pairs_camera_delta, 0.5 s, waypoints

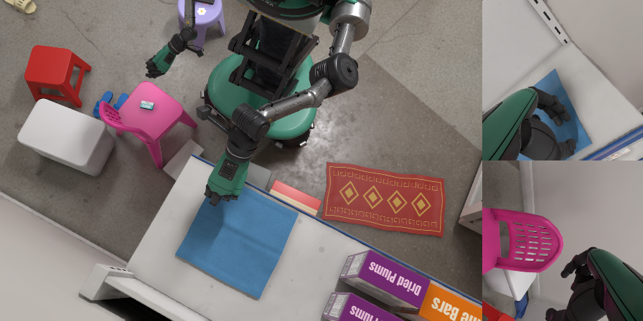R -363 -374 1779, -78 0 62, -22 94 -27, 34, tips 15 13 125, 15 80 126, 7 43 74, -10 40 66, -21 39 60. L -49 61 1055, -3 30 95, 47 -84 28, 26, tips 15 -26 124, 24 -67 125, 6 -68 125, -10 -40 66, -22 -39 60. Camera 2189, 2 -28 -96

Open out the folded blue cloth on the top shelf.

R: position x=+0 y=+0 z=+0 grip=+1 index index_x=+0 index_y=+1 index_z=+0 middle middle_x=+0 middle_y=+0 middle_z=+0 ring ring_x=+0 ring_y=+0 ring_z=+0 little little_x=+0 little_y=+0 little_z=+0 | L: position x=-1 y=+3 z=+11 rotation rx=+0.2 ry=+0.1 rz=+0.4 thumb thumb_x=+0 thumb_y=+0 thumb_z=+0 middle middle_x=+0 middle_y=+0 middle_z=+0 ring ring_x=+0 ring_y=+0 ring_z=+0 little little_x=+0 little_y=+0 little_z=+0
